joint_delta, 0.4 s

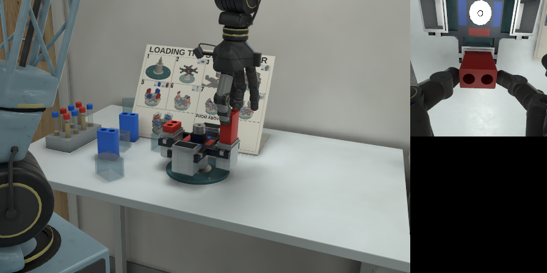R joints 18 12 19 108 -4 61 -15, 626 -12 177, 0 1 -100, 95 30 1, 46, tips 0 -37 175, 30 95 176, 0 33 178, -30 94 176. Torso joints 321. Base. Camera -213 -663 514, 70 61 -36, 67 -74 3

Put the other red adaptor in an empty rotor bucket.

R499503499504499493501485t500508498i500500500m500489497r500501500
